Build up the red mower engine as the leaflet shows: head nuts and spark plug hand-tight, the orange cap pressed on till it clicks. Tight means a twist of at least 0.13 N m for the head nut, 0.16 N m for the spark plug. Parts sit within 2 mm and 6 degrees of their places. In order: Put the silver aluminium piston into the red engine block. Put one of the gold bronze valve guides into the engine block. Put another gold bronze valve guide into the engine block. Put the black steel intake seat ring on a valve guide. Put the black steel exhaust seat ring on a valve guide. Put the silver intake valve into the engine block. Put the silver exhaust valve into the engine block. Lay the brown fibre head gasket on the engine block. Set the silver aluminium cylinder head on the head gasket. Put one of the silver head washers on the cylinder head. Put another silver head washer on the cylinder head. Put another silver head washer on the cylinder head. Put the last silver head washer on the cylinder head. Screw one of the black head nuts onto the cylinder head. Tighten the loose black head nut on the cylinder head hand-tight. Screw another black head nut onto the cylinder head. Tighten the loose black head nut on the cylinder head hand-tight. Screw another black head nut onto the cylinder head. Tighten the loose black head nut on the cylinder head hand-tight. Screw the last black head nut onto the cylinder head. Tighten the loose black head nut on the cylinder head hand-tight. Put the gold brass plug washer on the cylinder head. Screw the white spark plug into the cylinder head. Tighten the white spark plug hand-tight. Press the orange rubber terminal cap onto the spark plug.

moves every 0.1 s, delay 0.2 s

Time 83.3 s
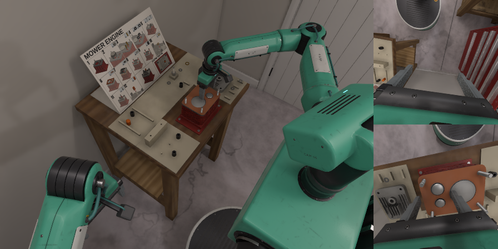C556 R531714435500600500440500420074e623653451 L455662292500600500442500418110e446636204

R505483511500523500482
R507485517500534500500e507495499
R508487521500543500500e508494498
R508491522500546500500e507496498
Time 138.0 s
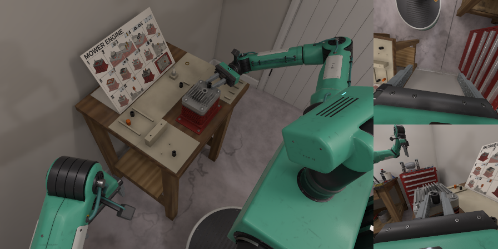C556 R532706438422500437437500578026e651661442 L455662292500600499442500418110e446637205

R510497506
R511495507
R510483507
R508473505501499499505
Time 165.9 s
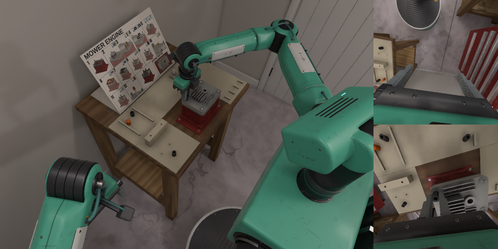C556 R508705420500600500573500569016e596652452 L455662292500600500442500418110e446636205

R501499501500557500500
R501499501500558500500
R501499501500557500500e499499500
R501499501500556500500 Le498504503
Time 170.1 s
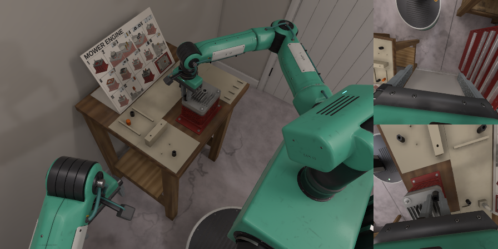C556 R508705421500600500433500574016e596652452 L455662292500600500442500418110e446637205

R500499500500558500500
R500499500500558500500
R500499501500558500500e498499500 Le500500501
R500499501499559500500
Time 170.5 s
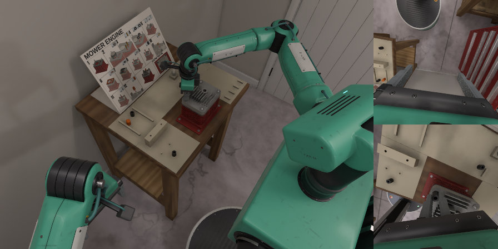C556 R508705420500600500505500600016e596652452 L455662292500600500442500418110e446636205

R500499501499559500500
R501499502500559500500
R501499502500558500500e498497499
R501499502500559500500
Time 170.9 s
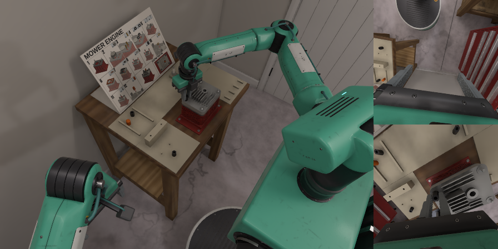C556 R508705420500600499587500549016e596652452 L455662292500600500442500418110e446636205

R501499502500556500500
R501499502500542500500
R502499502500528500500
R502499502500522500500
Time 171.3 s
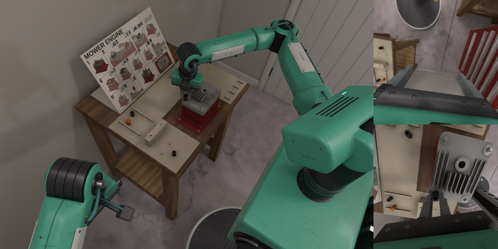C556 R507705420500600500595500468016e596652452 L455662292500600500442500418110e446636205

R502499502500521499500
R502499502500520499500e497497499
R502499502500519500500
R502499502500512500500
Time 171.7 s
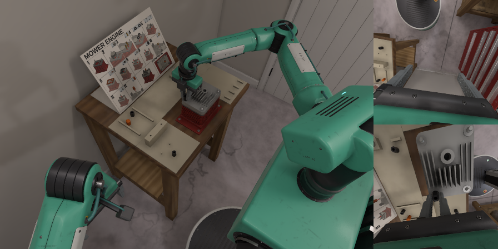C556 R507705420500600500581500441016e596652452 L455662292500600500442500418110e446636205

hold
hold
R502499500500500500500
hold
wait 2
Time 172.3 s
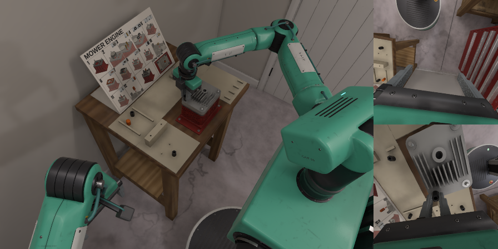C556 R507705420500600500568500427016e596652452 L455662292500600500442500418110e446636205

R501499500500500500500
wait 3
R502499500500495500514
R502499501500476500508
R502499501501456500500
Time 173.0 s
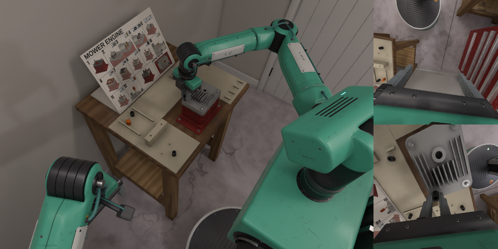C556 R507705420500600500568500426016e595652452 L455662292500600500442500418110e446636205

R502499501501447500500
R501499500500445500500e499500500
R501500499500445500500
R501500499500446500500
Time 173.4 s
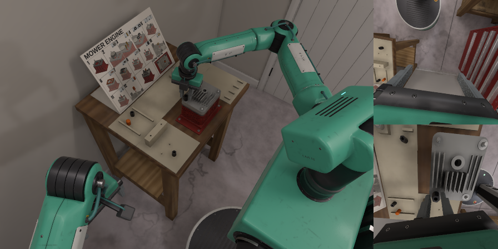C556 R508705421500600500593500464024e596652452 L455662292500600500442500418110e446636205

R501499500500445500500
R501499500500445501500e499499500
R501499499500445501500
R501499499500450501500
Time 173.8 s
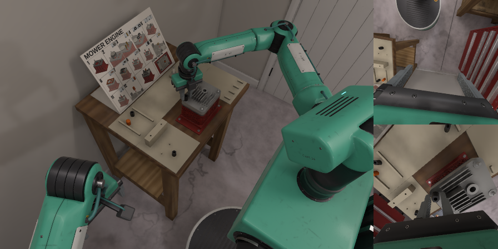C556 R508705421500600500589500545024e595653452 L455662292500600500442500418110e446636205

R501500500500469500500
R501499500500491500476
R501499499500510500500
R501499500500522500500
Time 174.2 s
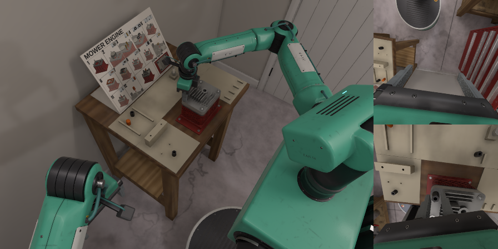C556 R508705421500600500530500595024e596653452 L455662292500600500442500418110e446636205

R502499500500527500500e499497500 Le500500501
R502499500501528500500
R502499500500528500500
R502499500500528500500
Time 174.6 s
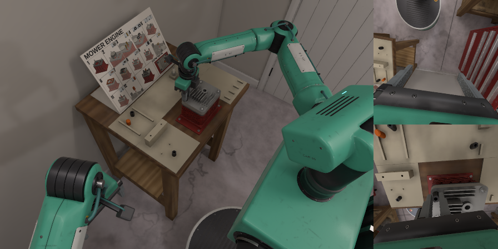C556 R507705421500600499554501584016e596652452 L455662292500600500442500418110e446636204

R502499500500528500500
R501499500500526500500
R501499500500520500500
R501499500500513500500
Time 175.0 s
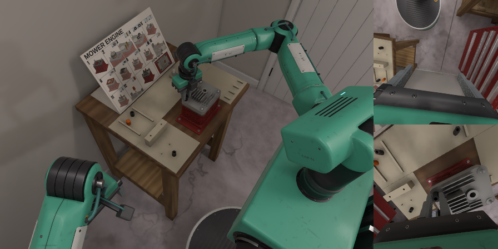C556 R507705421500600500584500555016e596652452 L455662292500600500442500418110e446636204

R501499500500496500500
hold
hold
hold
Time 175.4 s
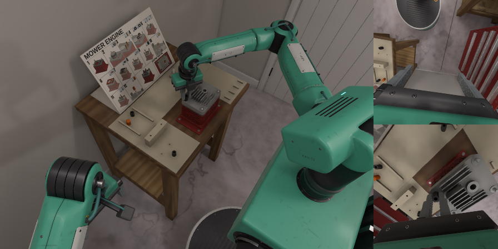C556 R507705421500600500591500542016e596653452 L455662292500600500442500418110e446636204

hold
R501499500500505500500
R501499500500511500500
R501499500500515500500
R501499499500515500500
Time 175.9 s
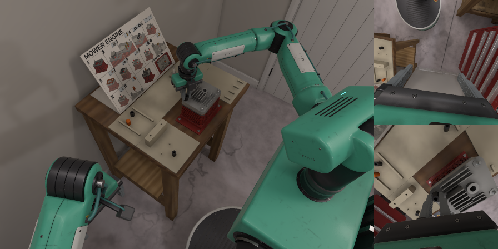C556 R507705421500600500590500543016e596653452 L455662292500600500442500418110e446636204

R501499499500509500500
R501499499500504500515
R501499499500502500508
hold
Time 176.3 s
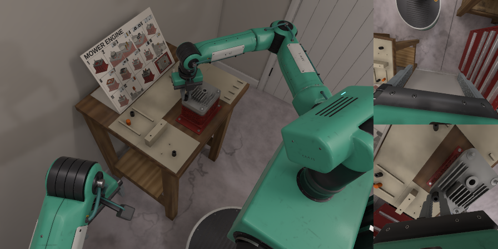C556 R507705421500600500597500526016e595653452 L455662292500600500442500418110e446636205

hold
hold
hold
R501499500500500501476
hold
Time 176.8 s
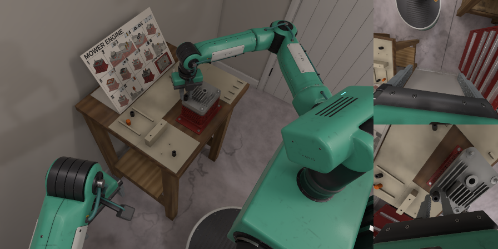C556 R507705421500600500597500524024e595653452 L455662292500600500442500418110e446636204

hold
hold
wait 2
R501499500500506500500
R501499500500511500500
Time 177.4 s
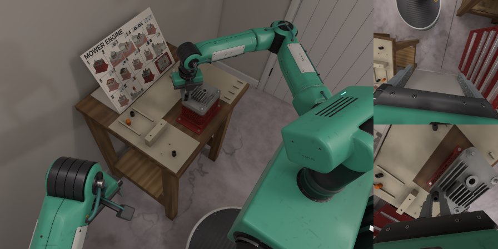C556 R507705421500600500597500524016e596653452 L455662292500600500442500418110e446636204

R501499500500509500500
hold
hold
R501499500500502500515
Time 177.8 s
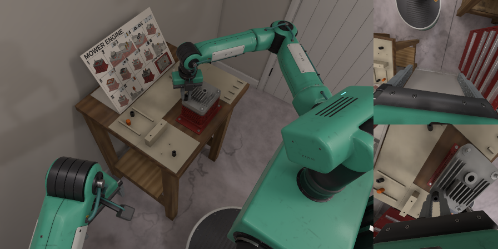C556 R507705421500600500599500516016e596653452 L455662292500600500442500418110e446636204

R501499500500502500508
hold
hold
hold
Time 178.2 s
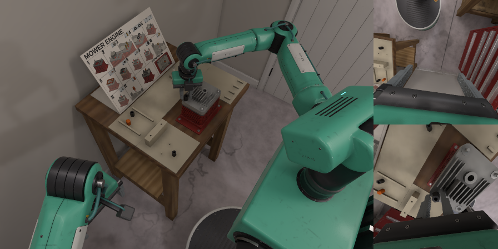C556 R507705421500600500599500514024e596653452 L455662292500600500442500418110e446636204

hold
R501493499
R501487501500498500507
R500486507500487500500
R500491513500475500500
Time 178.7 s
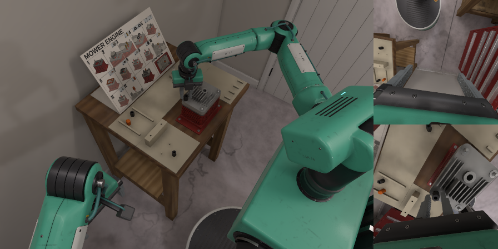C556 R507703421500600500599500514024e596653452 L455662292500600500442500418110e446636204

R499498520500464500500e502497500
R499504525501456500500
R499509526501453501500
R499513525500452501500
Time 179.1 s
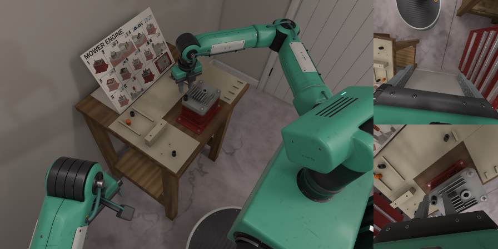C556 R507701428500600500583500555031e597651452 L455662292500600500442500418110e446636204

R498516526500452500500
R498518526501452500500
R498519526501452501500e500504500
R498519526500452501500
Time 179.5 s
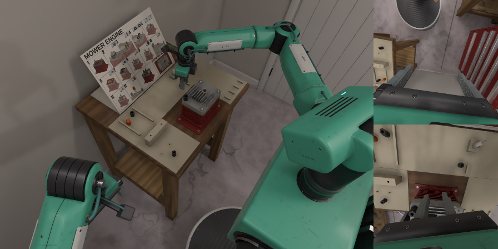C556 R506707438500600500534500594031e598654452 L455662292500600500442500418110e446636205

R499519526500452500500
R499520526501452500500
R498520526501451501500
R498520525500452501500
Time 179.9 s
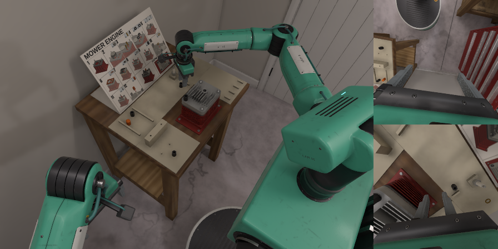C556 R504717452500600500454500589031e598656452 L455662292500600500442500418110e446636204

R498520525501452500500
R498519524501455500500
R499518518500466501500
R500516510500480501500
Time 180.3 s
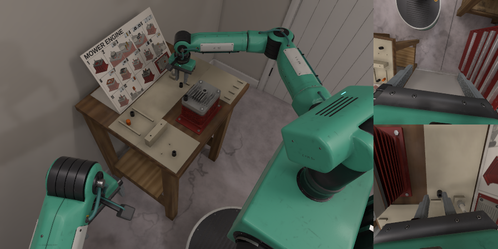C556 R503726463500600500406500535031e596660452 L455662292500600500442500418110e446636204

R501509504501490500500e496502499
R501502501e495497500
Re496497500
hold
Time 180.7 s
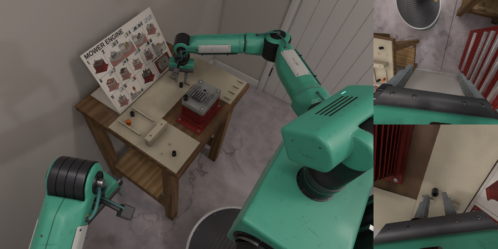C556 R503732467500600500400500509031e594663451 L455662292500600500442500418110e446636204

R501499499500502500500
R502502499500512500500
R502504499500523500500
R502505499500527500500
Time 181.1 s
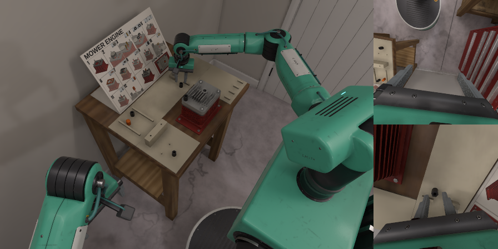C556 R503732467500600500401500512031e594662451 L455662292500600500442500418110e446636204

R501505499500526500500
R501507499500516500500
R501509499
R501507499
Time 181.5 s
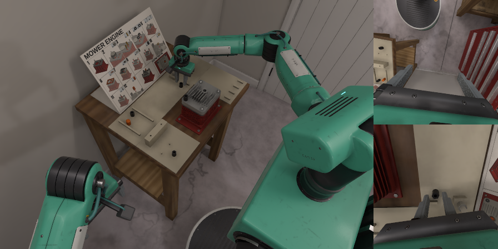C556 R503735467500600500412500548031e594663451 L455662292500600500442500418110e446636204

R501503500500500501469
R501501500
R501500499500500500500
hold
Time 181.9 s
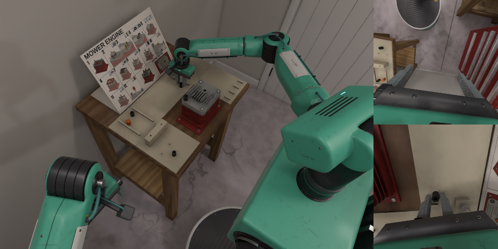C556 R503738467500600500413500549017e594665451 L455662292500600500442500418110e446636204

hold
hold
R501493500
R502485499500499500500
R507474494500491500500
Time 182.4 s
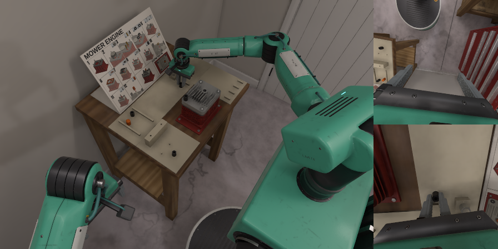C556 R503738467500600500413500549016e594665451 L455662292500600500442500418110e446636204

R513465488500481500500
R519455482500472500500
R524450478500466500500
R528450476500461500500
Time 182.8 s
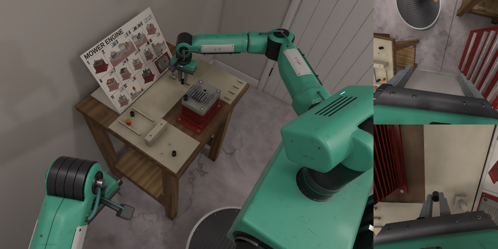C556 R505730466500600500408500540016e598660452 L455662292500600499442500418110e446636204

R529453474500458499500
R530463472500455499500e525486498
R532476471499453499500
R533487470499452499500
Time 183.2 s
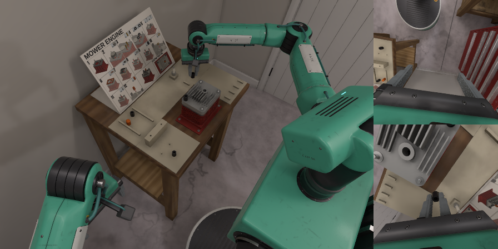C556 R517706455499600501402499480016e611653452 L455662292500600500442500418110e446636204

R534494470500451499500
R533498471500453499500
R531499472499455500500
R524501478499465500500
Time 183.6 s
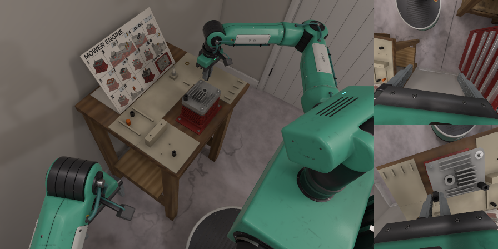C556 R531699442500600501440500420016e624651451 L455662292500600500442500418110e446636204

R515504485500477499500
R507503492500488499500
hold
hold
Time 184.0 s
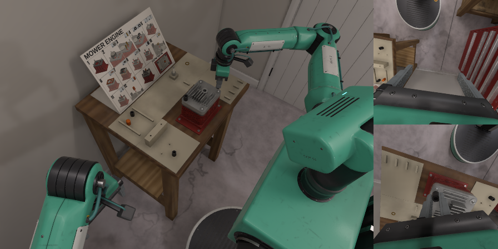C556 R542700433500600500489500401016e633652449 L455662292500600500442500418110e446636205

hold
hold
hold
hold
hold
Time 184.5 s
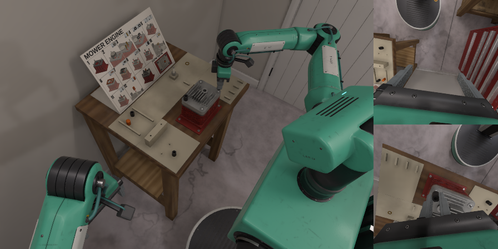C556 R542701432500600500493500400016e634652449 L455662292500600500442500418110e446636205

R501500499
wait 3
R500501499e500497500
R500503500
R501503500
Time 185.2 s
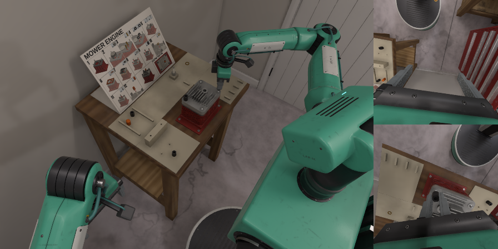C556 R542701432500600500493500400016e634652448 L455662292500600500442500418110e446636205

R501503499
R501504499
R501505499
R501503499
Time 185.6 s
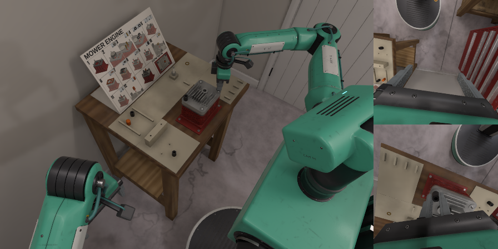C556 R542703433500600500493500400016e634652448 L455662292500600500442500418110e446636204

hold
hold
R500500499500525501500
R500500499500549501500
R500500499500557500500
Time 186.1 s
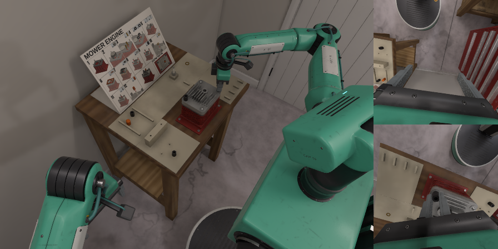C556 R542704432500600500493500400016e634652448 L455662292500600500442500418110e446636204

R501500499500558500500e499498500 Le500500501
R501500499500559500500
R501500499500559500500
R501500499500559501500
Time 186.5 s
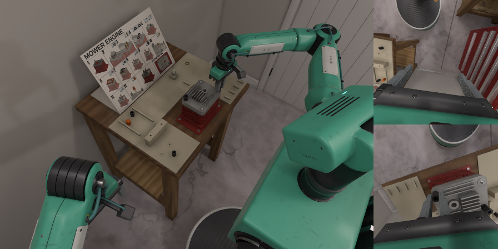C556 R542704432500600500431500428016e634652448 L455662292500600500442500418110e446636204

R501500499500558500500
R501500499500557500500e498499499
R501500499500558500500
R501500499500558500500
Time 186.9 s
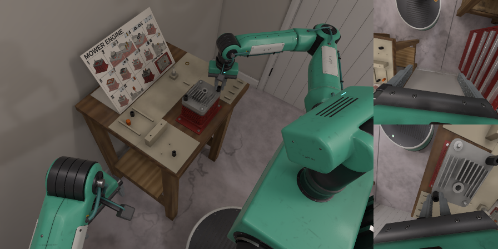C556 R542704432500600500400500509016e634653448 L455662292500600500442500418110e446636204

R501500499500558500500e499498500 Le500500501
R501500499500558500500
R501500499500558500500
R501500499500558500500
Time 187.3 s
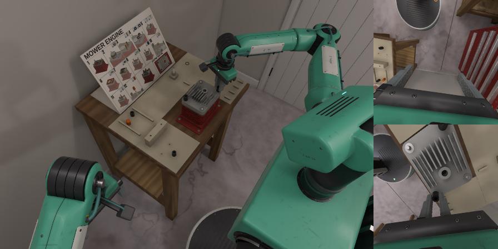C556 R542704432500600500444500583016e634652448 L455662292500600499442500418110e446635204

R501500499500558500500
R501500498500559500500e499499500
R501500498500558500500 Le498503502
R501500498500558500500
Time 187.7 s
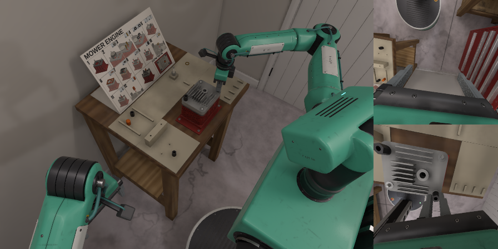C556 R542704433500600500539500592016e634653448 L455662292500600500442500418110e446635204

R501500498500558500500
R500500499500557501500
R500500499500559500500e499498500 Le499501501
R500500499500558500500
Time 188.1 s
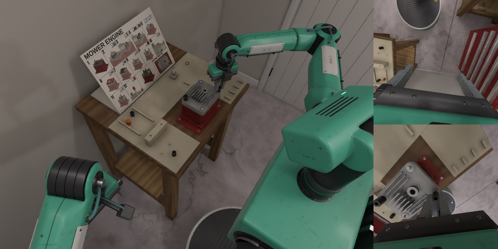C556 R542704433500600500596500528016e634652448 L455662292500600500442500418110e446636205

R500500499500558500500
R500500499500558500500
R500500499500553501500e500498499
R500500499500534501500
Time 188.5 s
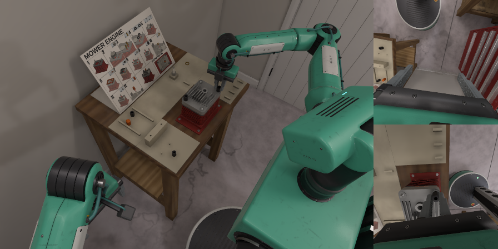C556 R542704433500600500582500442016e634652448 L455662292500600500442500418110e446636205

hold
hold
R500500499500500500500
hold
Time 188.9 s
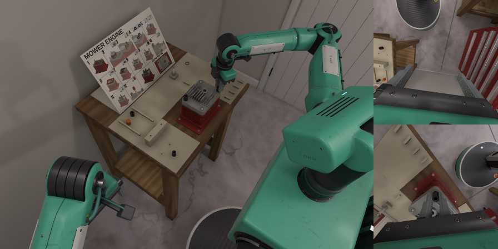C556 R542704433500600500543500410016e634652448 L455662292500600500442500418110e446636205

hold
R501499499500500500500
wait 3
R500499499500475500515
R500500499500451500508
R500500499500444500500
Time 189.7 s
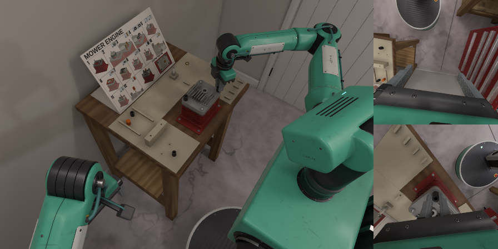C556 R542704433500600500542500409016e634652448 L455662292500600500442500418110e446636205

R501499499500443500500
R501499499500443500500e499498500
R501499499500443501500
R501499499500443501500
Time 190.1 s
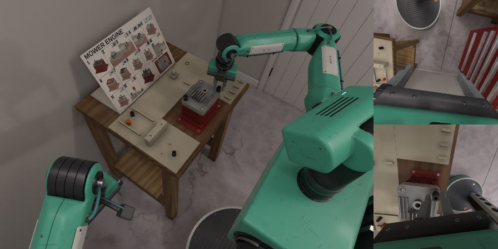C556 R542704432500600500598500478024e634653448 L455662292500600500442500418110e446636205

R501499500501443500500
R500499500501443500500
R500500499500443500500e498498501 Le500500501
R501499499500444500500
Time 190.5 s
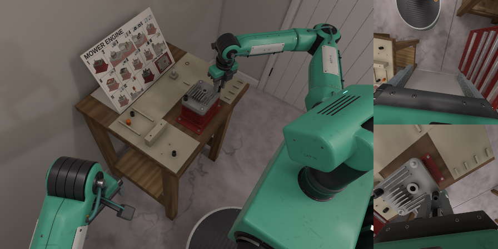C556 R542704432500600500579500561024e634653448 L455662292500600499442500418110e446635204

R501498499500443500500
R501499499500442500500
R501500499500444501500
R501500499500444501500e500498500 Le499501501
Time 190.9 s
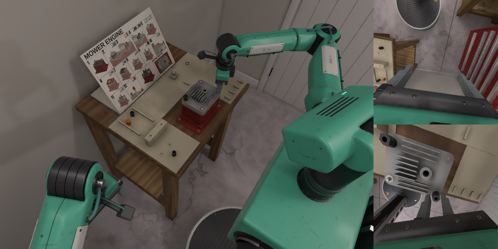C556 R542704432500600500515500599024e634652448 L455662292500600500442500418110e446635204

R501499500500443500500
R501498500500443500500
R500499499500443500500
R500499499501443500500
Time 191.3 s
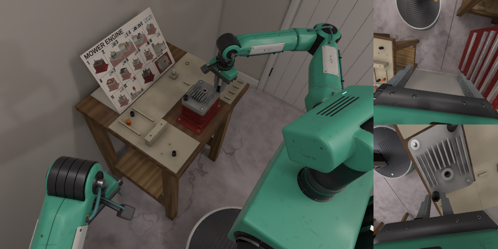C556 R542704432500600500427500568024e634652448 L455662292500600500442500418110e446636204

R501500499501443500500e498498501
R501499499500442500500
R501499499500443500500
R501500499500443500500
